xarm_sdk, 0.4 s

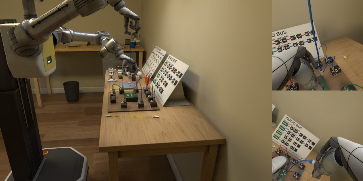R 599 -52 1205, 0 0 -100, 100 0 0, 0, tips 18 41 122, 20 64 124, 7 49 67, -11 47 61. L 596 14 944, -2 -40 -92, -100 3 1, 15, tips 16 -28 122, 18 -73 123, 7 -47 80, -11 -44 71. Base. Camera 488 -1171 1285, 12 93 -35, 99 -12 1
right.set_servo_cartesian([598.9, -51.8, 1204.6, -179.9, -0.1, 89.8])
right.set_gripper_position(0)
right.move_thumb(18.2, 41.1, 121.6)
right.move_index(19.6, 63.7, 124.0)
right.move_middle(7.2, 48.7, 67.5)
right.move_ring(-11.0, 46.5, 60.5)
left.set_servo_cartesian([596.1, 13.5, 944.3, 179.1, -23.3, -91.1])
left.set_gripper_position(127)
left.move_thumb(16.1, -28.4, 121.7)
left.move_index(18.0, -72.9, 123.4)
left.move_middle(6.8, -47.3, 80.0)
left.move_ring(-11.1, -43.6, 71.0)
base.move(0.0, 0.0, 0.0)

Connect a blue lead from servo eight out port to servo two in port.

right.set_servo_cartesian([598.9, -51.9, 1204.7, -179.9, -0.1, 89.8])
right.move_thumb(28.2, 57.2, 114.5)
right.move_index(22.8, 43.9, 111.1)
right.move_middle(7.2, 48.7, 67.4)
right.move_ring(-11.0, 46.6, 60.5)
left.set_servo_cartesian([595.3, 7.4, 942.6, 179.1, -23.3, -91.5])
left.set_gripper_position(126)
left.move_thumb(16.5, -29.0, 121.7)
left.move_index(18.0, -72.0, 123.3)
left.move_middle(6.8, -47.4, 80.2)
left.move_ring(-11.1, -43.6, 70.7)
base.move(0.1, -0.1, 0.0)
